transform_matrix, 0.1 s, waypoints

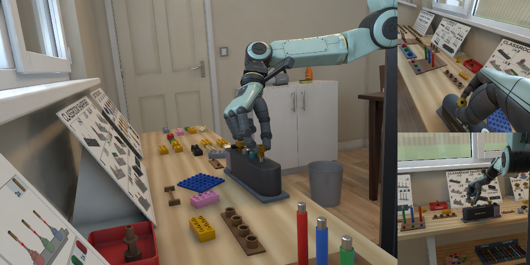R 508 -52 121, -7 33 -94, 98 21 0, 12, tips 20 33 149, 21 75 150, 8 53 79, -13 51 70. Base. Camera 955 542 325, -42 -88 -21, -89 45 -9
matrix: -0.193 0.979 -0.070 0.508 0.921 0.205 0.332 -0.052 0.339 0.000 -0.941 0.121; gripper: 0.012; thumb: 0.020 0.033 0.149; index: 0.021 0.075 0.150; middle: 0.008 0.053 0.079; ring: -0.013 0.051 0.070
base: 0.000 0.000 0.000

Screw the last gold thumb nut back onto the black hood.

matrix: -0.196 0.978 -0.067 0.508 0.919 0.207 0.334 -0.053 0.341 0.004 -0.940 0.120; gripper: 0.000; thumb: 0.020 0.039 0.148; index: 0.021 0.069 0.148; ring: -0.013 0.050 0.071
